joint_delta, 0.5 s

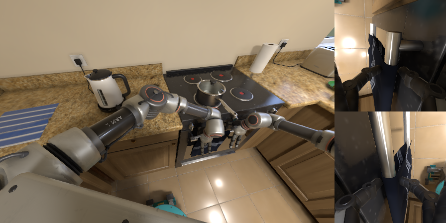R joints 74 49 -104 73 -81 43 -5, 637 -297 773, 24 28 -93, -88 -34 -33, 28, tips 0 -23 145, 23 100 131, 0 22 147, -23 100 131. L joints 83 -14 -118 58 -105 66 108, 555 -116 772, 33 11 -94, 84 41 34, 29, tips 0 24 145, 23 -99 132, 0 -22 147, -23 -100 131. Torso joints 697. Base. Head 12 46. Camera 129 16 1428, 68 14 -72, 21 -98 0

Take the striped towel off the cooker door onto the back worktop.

R497507496513488491509477t500513496i500497502m500482494r500497502 L497496497505494499513482t500491498i500499500m500514496r500501500 B500500500
